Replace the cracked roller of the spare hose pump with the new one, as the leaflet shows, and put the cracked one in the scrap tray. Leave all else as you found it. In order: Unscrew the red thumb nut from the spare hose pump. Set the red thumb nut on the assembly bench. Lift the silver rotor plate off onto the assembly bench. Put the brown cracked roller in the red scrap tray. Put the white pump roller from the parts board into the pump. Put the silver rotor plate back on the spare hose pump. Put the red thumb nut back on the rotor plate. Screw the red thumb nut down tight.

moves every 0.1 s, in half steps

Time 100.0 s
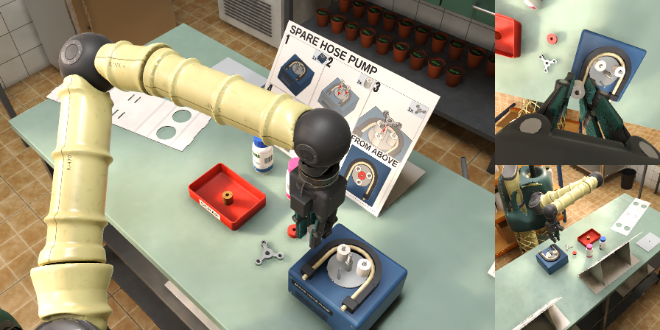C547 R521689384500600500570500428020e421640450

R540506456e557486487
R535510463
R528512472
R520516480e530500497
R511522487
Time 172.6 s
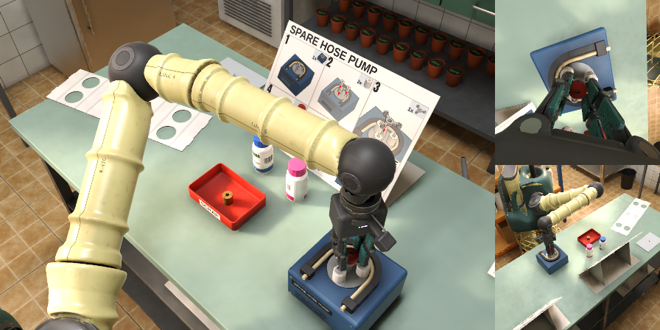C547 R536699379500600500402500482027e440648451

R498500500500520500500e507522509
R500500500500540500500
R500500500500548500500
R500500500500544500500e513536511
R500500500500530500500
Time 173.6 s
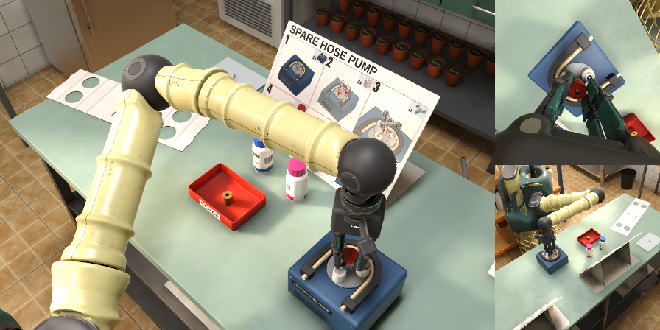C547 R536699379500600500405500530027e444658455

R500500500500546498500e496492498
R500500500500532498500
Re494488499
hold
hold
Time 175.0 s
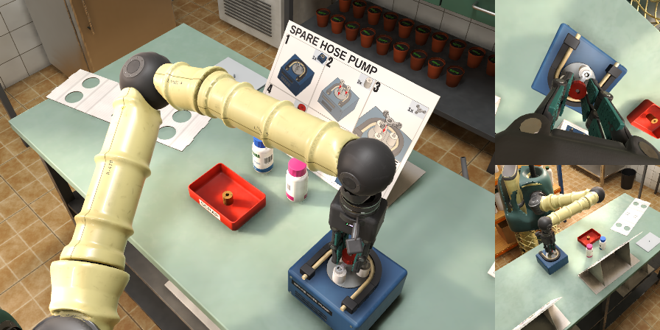C547 R536699379500600500413500550026e443656454

hold
hold
R500498500
R500496500
R500494500500502500500
R498492500
R498492500500500500500
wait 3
R498496498500500500518
hold
hold
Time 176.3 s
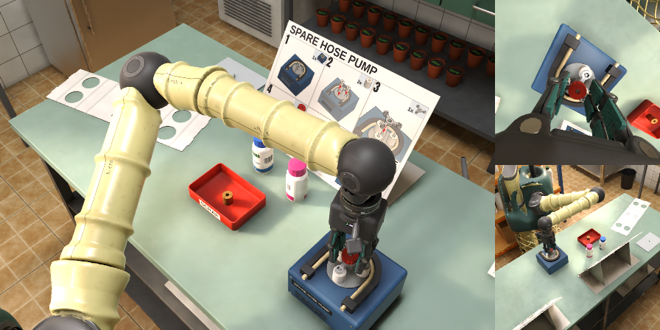C547 R536699379500600500413500550047e443655454

hold
R500500500
hold
hold
R498496500
R498492500
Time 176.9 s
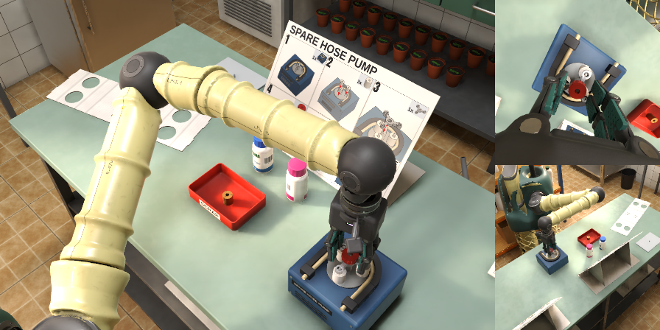C547 R536699379500600500413500550045e443655454

R498490500
R500490500500498500500
R500488500500486500500e496490496
R498484500500474500500
R498482500502466500500
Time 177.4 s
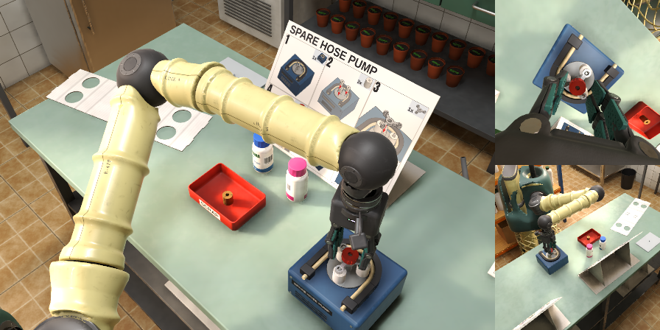C547 R536696379500600500409500541045e442652453

R498482498500462500500e489466489
R500482496500462500500
R500480500500462498505e487468487
R500478500500462500500
R498476500500462500505
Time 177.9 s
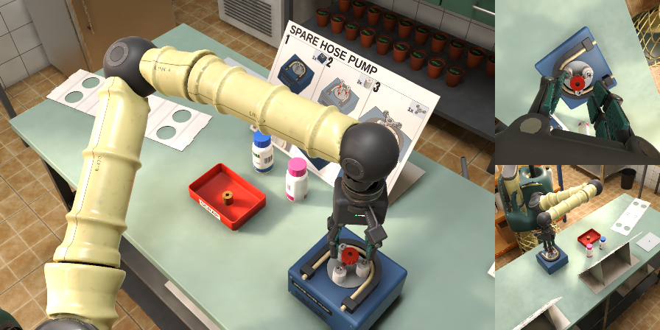C547 R536691379500600500400500507050e439642449

R500476498500462500500e486462481
R498476498500462500505
R496476498500462500500e484466481
R496474498500462500506
R498474496500462500500
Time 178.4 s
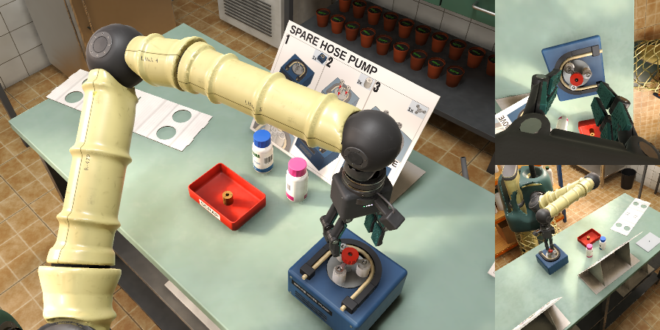C547 R536684379500600500404500471068e435632444

R500474496500462500504e486462479
R498474498500462498500
R496476498500462500506
R494474497500462500500e484462473
R496474494500462500505
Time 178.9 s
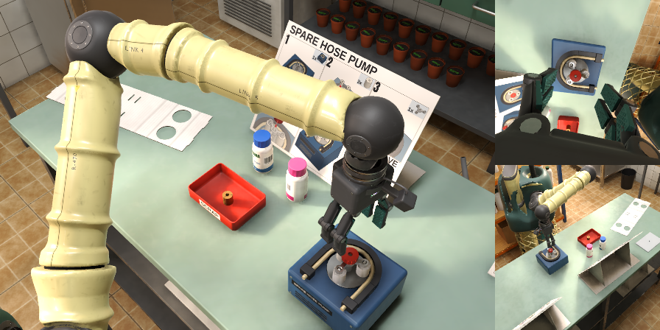C547 R535678378500600500420500440079e430621437

R496474496500462500500
R496474496500462500505e484466471
R496474496500462500500
R496476496500462500504
R496476494500462500500
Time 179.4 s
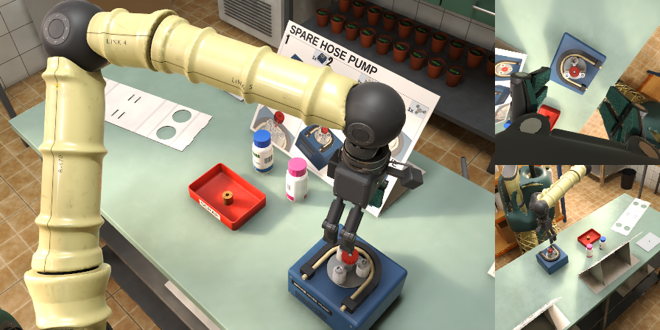C547 R534671377500600500447500415096e426611428

R496476494500462500505e483468469
R494476497500462498500
R494478497500464498505
R496478494500464500500e485468465
R496478494500462500504
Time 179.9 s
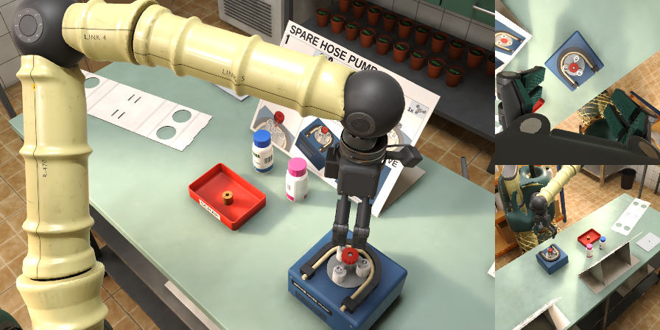C547 R533666376500600500476500403107e421602419

R496482496500462500500
R494480495500462500500e485472463
R494480495500462500500
R494484497500462500500
R496486496500462500500
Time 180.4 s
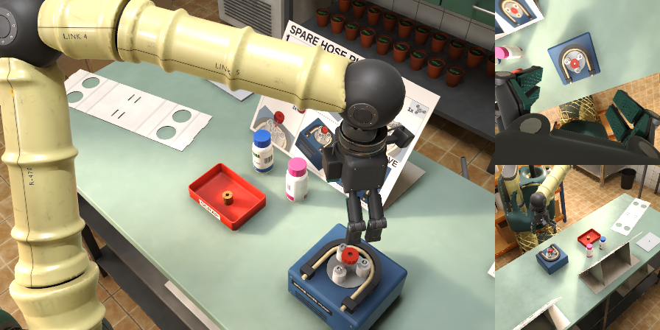C547 R532660375500600500516500401112e417594408

R496486496500462500500e489476465
R496486496500464500500
R496490496500464500500
R496490494500462500500
R496490496500464500500e493480462
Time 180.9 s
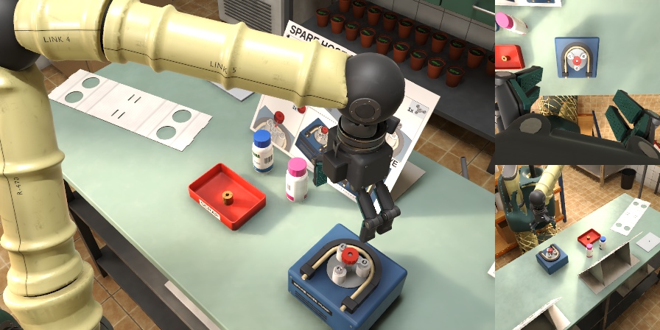C547 R531657374500600500549500413112e414587397

R498494498500478500500
hold
hold
hold
hold
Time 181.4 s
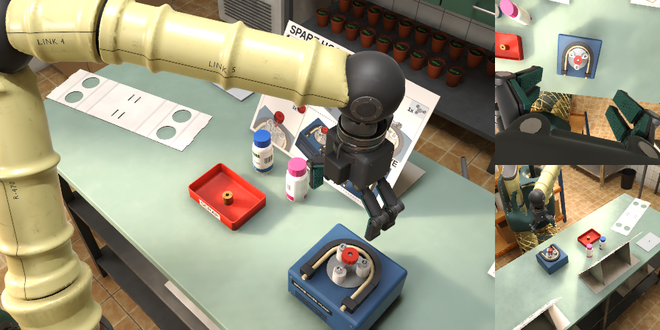C547 R531657373500600500557500418112e413586395

hold
hold
hold
hold
hold
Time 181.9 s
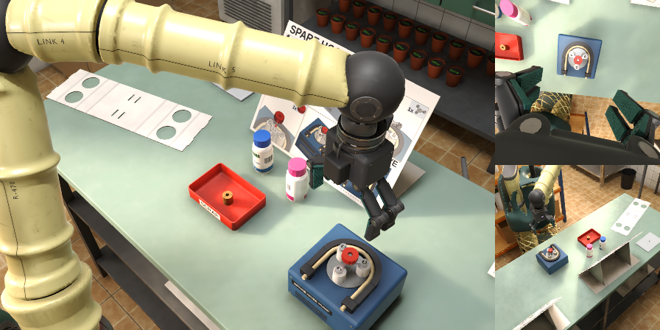C547 R531657373500600500557500418112e413586395

done
